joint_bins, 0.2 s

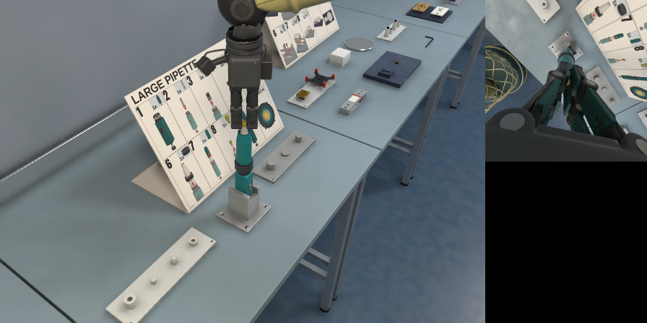R joints 141 24 33 86 -40 -72 -5, 817 -207 1065, 0 0 -100, 56 -83 0, 5. Torso joints 513. Camera 418 377 1554, 43 -63 -65, -82 -57 0

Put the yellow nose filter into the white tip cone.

128 128 128 128 128 128 128 65 128
